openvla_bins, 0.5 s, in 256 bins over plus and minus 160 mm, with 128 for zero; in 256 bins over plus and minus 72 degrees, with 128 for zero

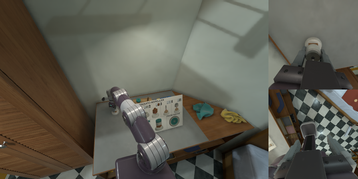R 397 466 223, 0 73 68, 22 66 -71, 94. L -196 188 986, 0 73 68, -26 66 -70, 51. Base. Head 77 43. Camera 873, 0 -73 -68

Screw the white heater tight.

128 127 128 128 128 128 255 128 122 125 129 125 125 84 128 128 128 128 128
